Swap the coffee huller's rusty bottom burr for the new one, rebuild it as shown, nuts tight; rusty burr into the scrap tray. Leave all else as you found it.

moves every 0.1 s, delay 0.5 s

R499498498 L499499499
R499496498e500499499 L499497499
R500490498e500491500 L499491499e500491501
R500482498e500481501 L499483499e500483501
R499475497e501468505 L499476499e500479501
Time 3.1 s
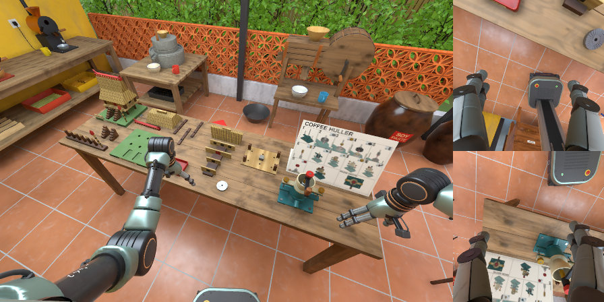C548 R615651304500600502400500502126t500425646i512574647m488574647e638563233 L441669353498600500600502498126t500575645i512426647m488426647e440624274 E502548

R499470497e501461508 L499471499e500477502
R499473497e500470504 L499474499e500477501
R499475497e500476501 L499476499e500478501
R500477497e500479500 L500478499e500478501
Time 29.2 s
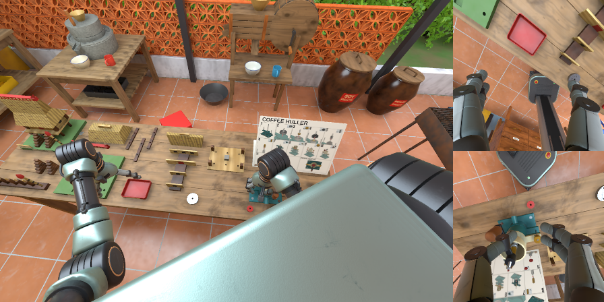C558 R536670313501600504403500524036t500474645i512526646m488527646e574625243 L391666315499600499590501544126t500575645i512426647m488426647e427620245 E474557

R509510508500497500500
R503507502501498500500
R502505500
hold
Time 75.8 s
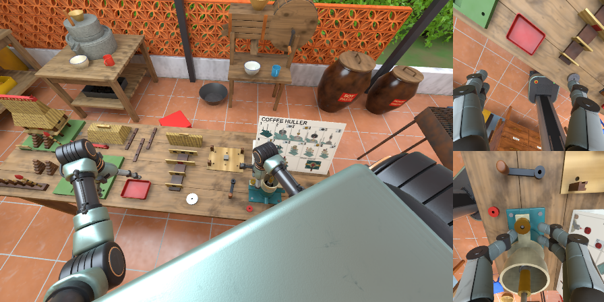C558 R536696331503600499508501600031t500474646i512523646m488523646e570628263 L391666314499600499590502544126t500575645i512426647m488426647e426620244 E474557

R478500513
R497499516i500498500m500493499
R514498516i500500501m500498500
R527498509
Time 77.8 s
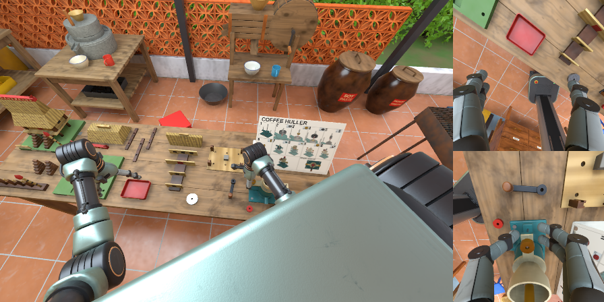C558 R527696332503600499508501600029t500476646i512523647m488523647e560630262 L391666314499600499590502544126t500575645i512426647m488426647e427620244 E474557

R517500498t500502499
R528500496t500503499
R531501490
R521500485t500509498
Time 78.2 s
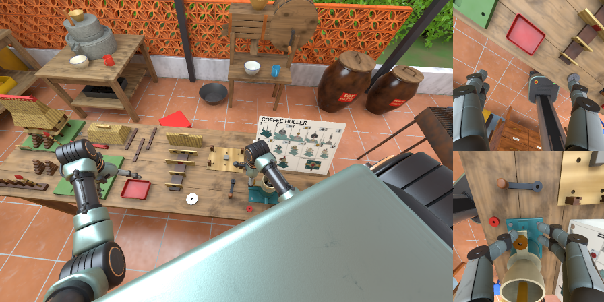C558 R528696334502600499508501600031t500474646i512523647m488523647e562630264 L391666314499600499590502544126t500575645i512426647m488426647e427620244 E474557

R503499481t500503500
R485498481t500500501
R472498488t500498501
R465499497i500496499
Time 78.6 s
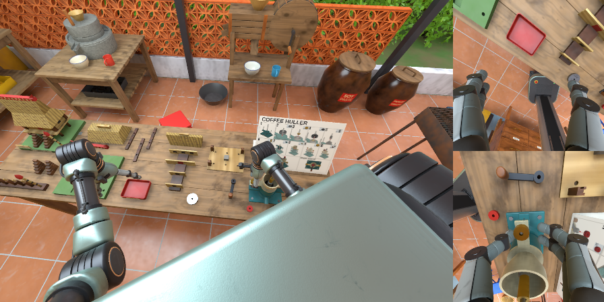C558 R535696332503600499509501600034t500472646i512523647m488523647e568629264 L391666314499600499590501544126t500575645i512426647m488426647e427620245 E474557

R471499507i500489498
R478499514i500493498m500493498
R498500518i500498500m500492498
R515501518m500498499
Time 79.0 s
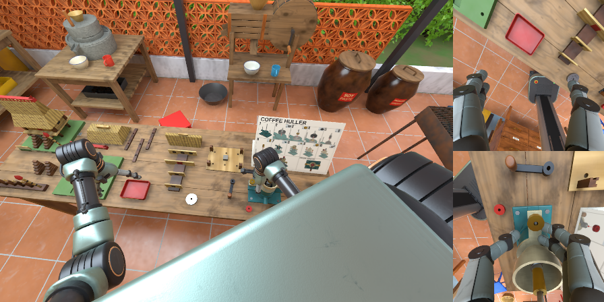C558 R534696325503600500508500600033t500477646i512531648m488523647e569628257 L390665314498600499590502544126t500575645i512426647m488426647e425620244 E474557

R527500510
R531499499i500501500
R532499490
R521498485t500509498
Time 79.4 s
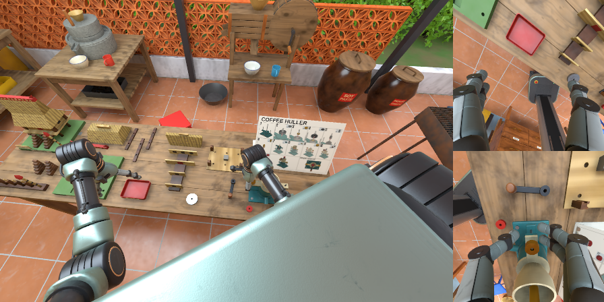C558 R524696330503600499508501600030t500476646i512522646m488524647e559630259 L391666314499600499590502544126t500575645i512426647m488426647e427620245 E474557

R503498480
R486498481t500501499
R473497489
R466498497t500499500i500496499
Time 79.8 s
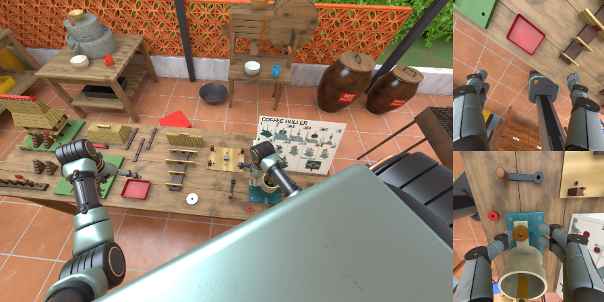C558 R535697332503600499509501600036t500470647i512523647m488523646e568629264 L391666314499600499590501544126t500575645i512426647m488426647e427620244 E474557

R471499506i500489498
R480500513i500494499m500493499
R498500517i500498500m500492499
R515499516m500498500
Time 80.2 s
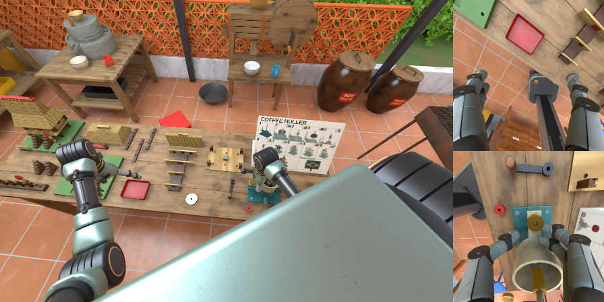C558 R534696326503600500508500600033t500477645i512530648m488523646e570628257 L390666314498600499590502544126t500575645i512426647m488426647e425620244 E474557

R526499509i500501500
R531499501
R530499491
R520499485t500508499
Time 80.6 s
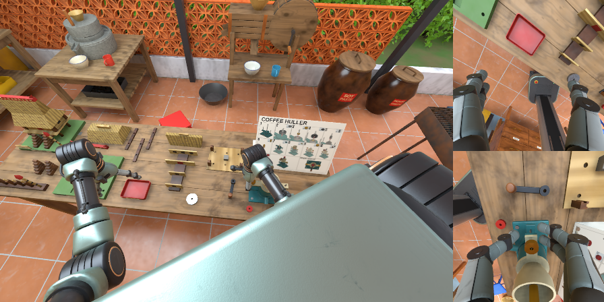C558 R525696330503600499508501600030t500476645i512522646m488524647e559630259 L391666314499600499590502544126t500575645i512426647m488426647e427620245 E474557

R503501481t500504500
R488500483t500501500
R474499489
R468499497
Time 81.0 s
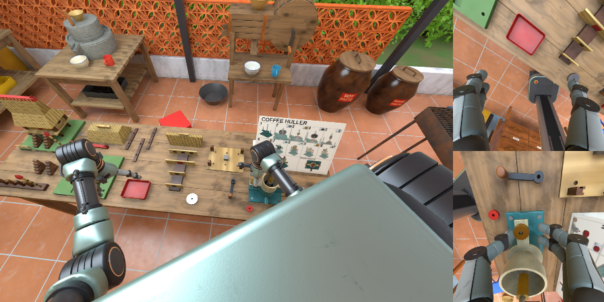C558 R535696333503600499508501600035t500471646i512523646m488523647e567629264 L391666314499600499590502544126t500575645i512426647m488426647e427620245 E474557

R472500506i500491499
R480500513
R497499517i500498500m500493499
R513498516i500501500m500498500
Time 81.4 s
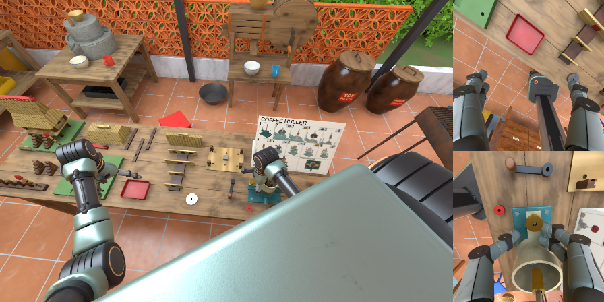C558 R534696326503600500508500600032t500477645i512529647m488523647e570628257 L390666314498600499590502544126t500575645i512426647m488426647e426620244 E474557

R526499509i500501500
R532499500
R532500491
R521500487t500508499
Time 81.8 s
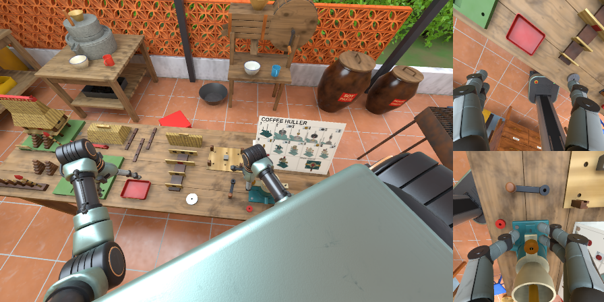C558 R525696330503600499508501600030t500476645i512522647m488524647e559630260 L391666314499600499590502544126t500575645i512426647m488426647e427620244 E474557

R511500488
R501499495t500501500
R489499499
R481499500t500499500
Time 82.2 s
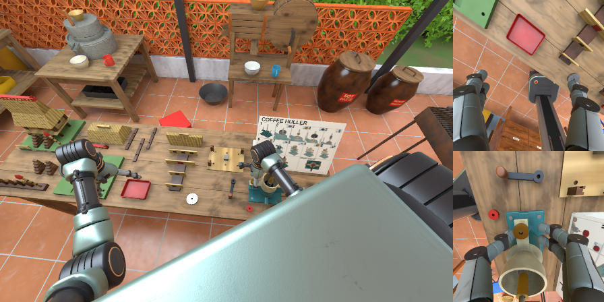C558 R535696333503600499508501600035t500471646i512523647m488523647e568629264 L391666314499600499590502544126t500575645i512426647m488426647e427620245 E474557

R482500499
R487501499
R494500499
hold
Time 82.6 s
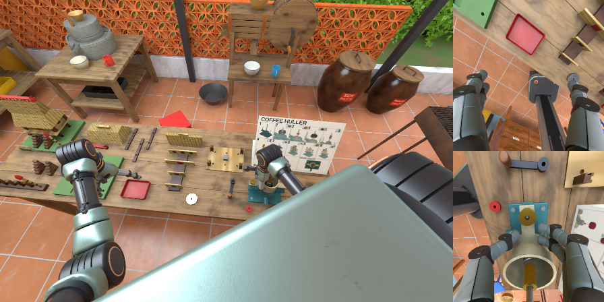C558 R538696329503600499508501600029t500477646i512523647m488523647e573627260 L390666314499600499590502544126t500575645i512426647m488426647e426620244 E474557

hold
Rt500505500i500496500m500495500
Rt500512500i500489500m500489500
Rt500505499i500497499m500496499
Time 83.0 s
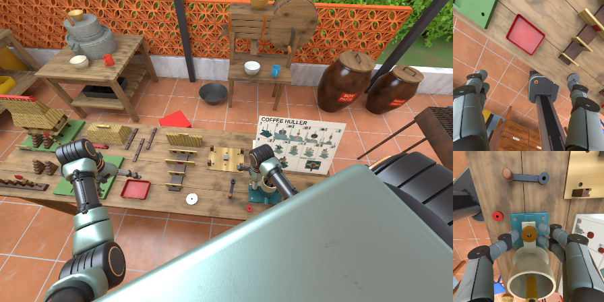C558 R531697329503600499508501600030t500476646i512523647m488523647e566629260 L391666314499600499590502544126t500575645i512426647m488426647e427620244 E474557

Rt500502500i500498500m500497500
Rt500504498i500498499m500496498
Rt500511496i500492498m500491497
Rt500516494i500488497m500487496
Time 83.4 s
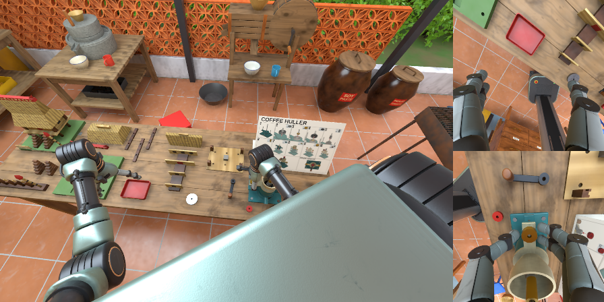C558 R531696329503600499508501600026t500478646i512521647m488521647e565629260 L391666314499600499590502544126t500575645i512426647m488426647e426620244 E474557

Rt500518493i500487496m500485495
hold
Rt500516493
R500494500
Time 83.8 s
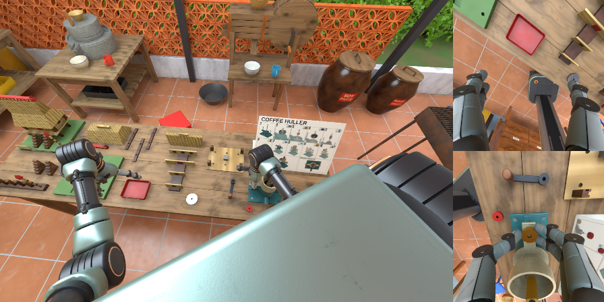C558 R531696329503600499508501600018t500482646i512517646m488518647e565629260 L391666314499600499590502544126t500575645i512426647m488426647e426620244 E474557

R500489500
R500486499
R501487499
R501491499
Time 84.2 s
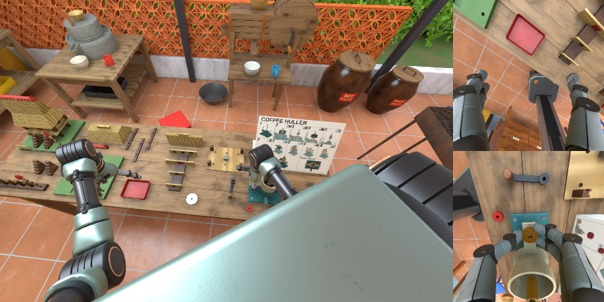C558 R531696329503600499508501600015t500484645i512515646m488516647e565629260 L391666314499600499590502544126t500575645i512426647m488426647e426620244 E474557

R500494499
hold
hold
R500499499
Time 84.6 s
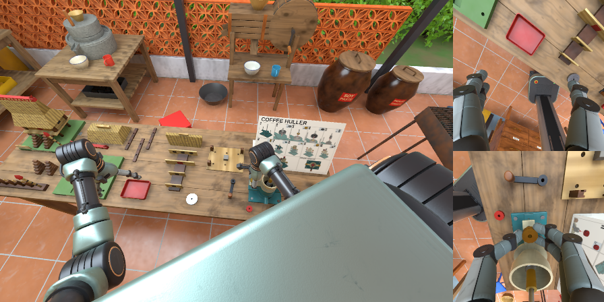C558 R531692329503600499508500600015t500484645i512515646m488516647e566629260 L391666314499600499590502544126t500575645i512426647m488426647e426620244 E474557

hold
R500498498
R500491488500501500500
R500484476
R503480465500502500500
R509481459500503500500
R521487460500503500500
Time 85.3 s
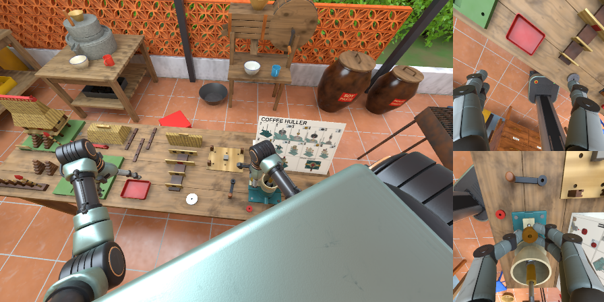C558 R531690329503600499508501600015t500484645i512515646m488516647e567629260 L391666314499600499590502544126t500575645i512426647m488426647e426620244 E474557

R532494467500503500500
R542503475500503500500
R546511484500503500500t500515494i500487495
R548516490499503500500
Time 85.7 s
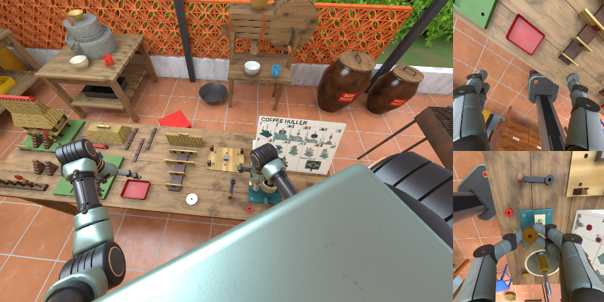C558 R532685320503600499510501600015t500484645i512515646m488516647e569628252 L391666314499600499590502544126t500575645i512426647m488426647e426620244 E474557

R546518494499503500500
R545520498500503500500
R545522500
R542524503501502500500
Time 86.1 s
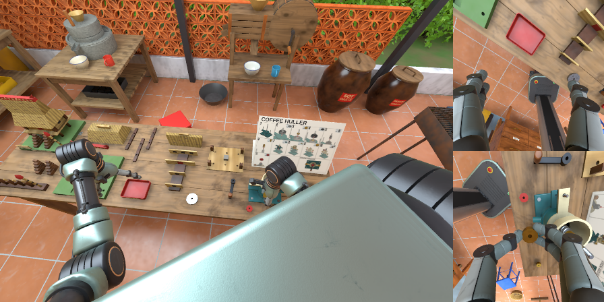C558 R544682306503600500515500599015t500484645i512515646m488516647e588619243 L391666314499600499590502544126t500575645i512426647m488426647e426620245 E474557

R543526505500503500500
R542528507500503500500
R541529508501503500500
R540531509501503500500
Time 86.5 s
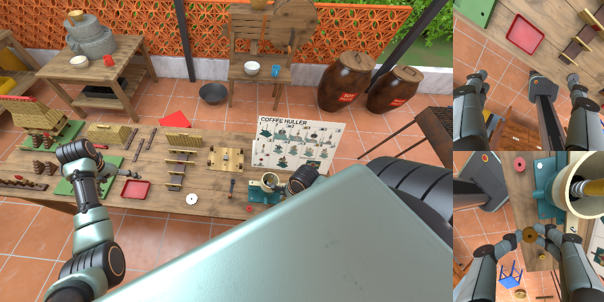C558 R564691303503600499519501598015t500484645i512515646m488516647e611602250 L390666314499600499590502544126t500575645i512426647m488426647e426620245 E474557

R538532510500503500500
R532528510500502500500
R527524510501502499500
R520520509501502499500
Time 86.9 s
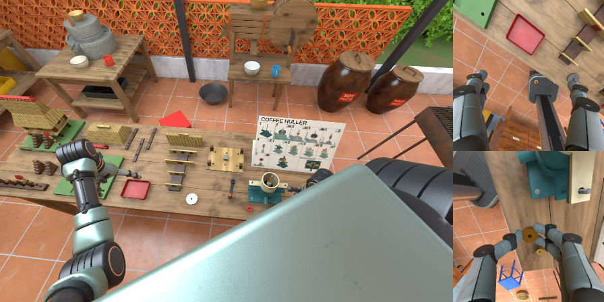C558 R583702306503600498523501597015t500484645i512515646m488516647e616596256 L390666314499600499590502544126t500575645i512426647m488426647e426620245 E474557

R512517507
R505513505
R501508502
R500505500
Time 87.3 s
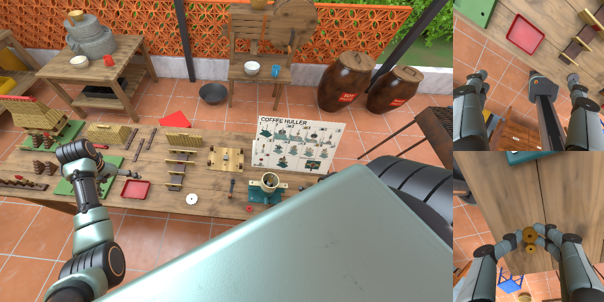C558 R599716311502600498527501596015t500484645i512515646m488516647e612602258 L390666314499600499590502544126t500575645i512426647m488426647e426620245 E474557

R500503499t500512496i500490496m500491497
R500501499t500504499i500497499m500497499
Rt500499500i500501500m500501500
Rt500498500i500502500m500502500
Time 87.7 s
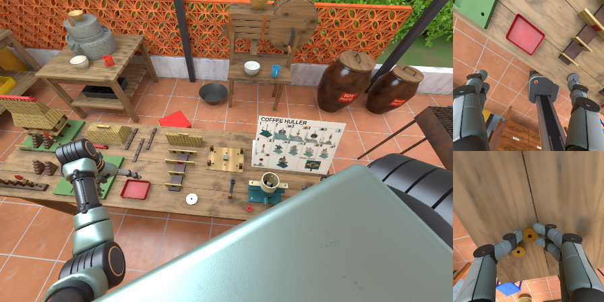C558 R605724314503600499529501596015t500484645i512515646m488516647e606608262 L390666314499600499590502544126t500575645i512426647m488426647e426620244 E474557

Rt500497500i500503500m500503500
Rt500496500i500504500m500504500
Rt500490500i500511500m500510500
Rt500489500i500512500m500511500
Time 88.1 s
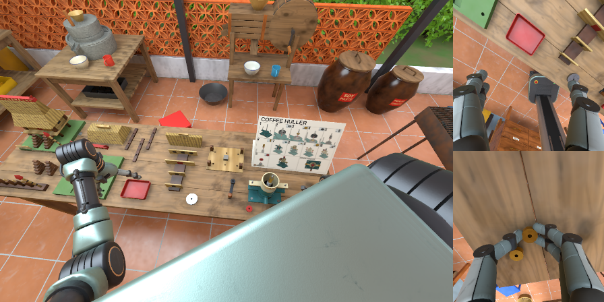C558 R605726315503600499529500596015t500483645i512515646m488516647e604610262 L390666314499600499590502544126t500575645i512426647m488426647e426620245 E474557

Rt500489500i500511500m500511500
Rt500495500i500508500
Rt500501500m500505500
Ri500502500
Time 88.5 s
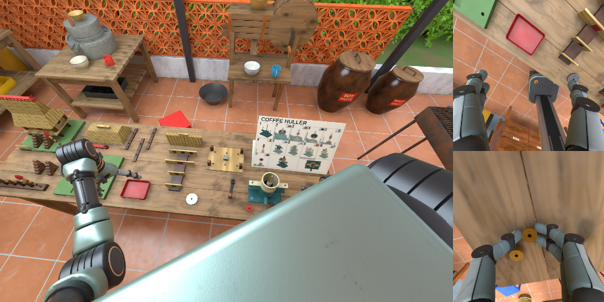C558 R605726315503600499528500596021t500481645i512518646m488518647e605610262 L390666314499600499590502544126t500575645i512426647m488426647e426620245 E474557

Rt500503500m500501500
Rt500504499i500497500m500497500
Rt500510497i500491498m500491498
Rt500516495i500486497m500486497
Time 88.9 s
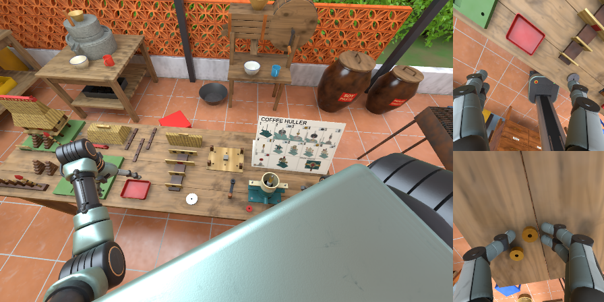C558 R605726314503600499528500596043t500469645i512529646m488529646e605610262 L390666314499600499590502544126t500575645i512426647m488426647e426620245 E474557

Rt500514495i500487497m500487497
R500497499t500492503i500503502m500503502
R500487499t500487504
R499474499t500485505i500508503m500508503
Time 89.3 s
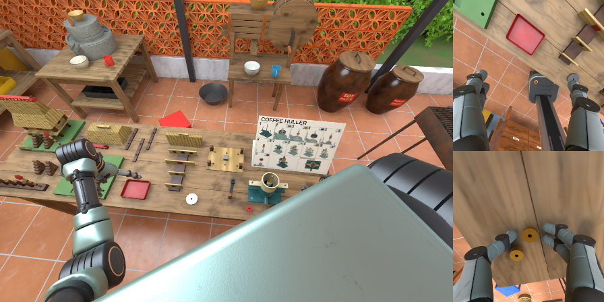C558 R605726314503600499528500596042t500472645i512531646m488531646e604610262 L390666314499600499590502544126t500575645i512426647m488426647e426620245 E474557

R494462500500498500500t500494501i500503501m500503501
R487454502500497500500t500496500i500504500m500504500
R479452505500496501500t500490499i500511499m500511499
R472455507500496501500t500482500i500519500m500519500
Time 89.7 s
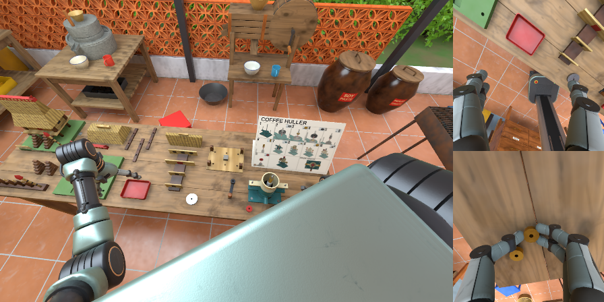C558 R605726314503600499529500596019t500484642i512520644m488520644e605610262 L390666314499600499590502544126t500575645i512426647m488426647e426620244 E474557

R467460508499496500500t500476500i500525500m500525500
R464464509499496500500
R460466510500497500500
R457468510500497500500
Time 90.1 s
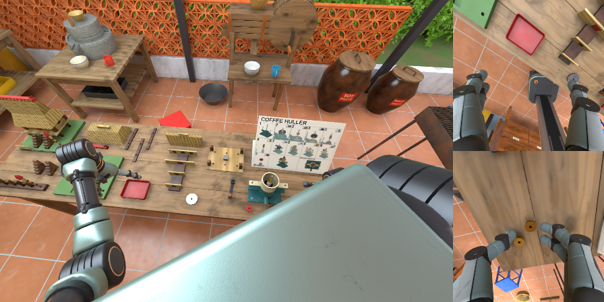C558 R603711315503600499526500597040t500470646i512527647m488527647e615597262 L390666314499600499590502544126t500575645i512426647m488426647e426620245 E474557

R456473509500496501500
R456478508500496501500t500499500
R455482507500496500500
R455485508500496500500
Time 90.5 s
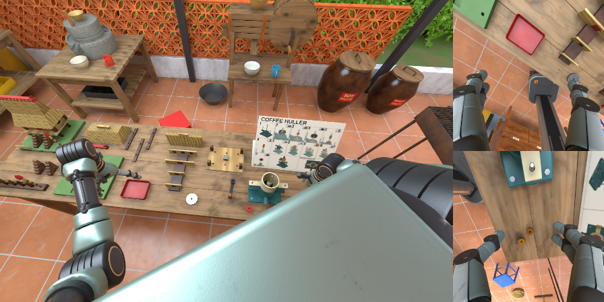C558 R589694319503600499520500598085t500448646i512550647m488550647e622585270 L390666314499600499590502544126t500575645i512426647m488426647e426620244 E474557

R460492507500497500500
R467499507500497500500
R478506504
R487509501
